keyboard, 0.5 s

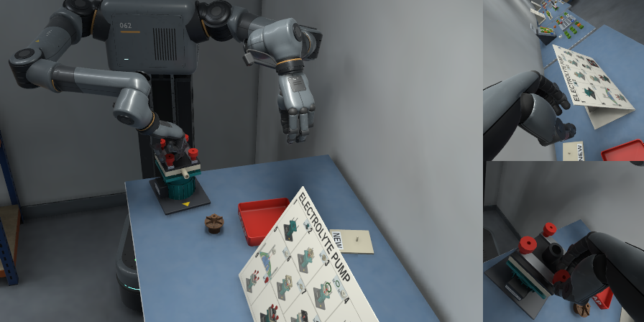R -186 890 1279, -1 100 1, 82 0 57, 17, tips 16 31 123, 25 64 124, 6 66 124, -13 42 56. L 128 699 1105, 0 100 1, -34 -1 94, 24, tips 17 -26 124, 25 -67 124, 6 -67 124, -13 -41 66. Base. Camera 1066, 1 58 82, 100 -2 0

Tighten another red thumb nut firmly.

R> d1 w1 e48 j1 x14
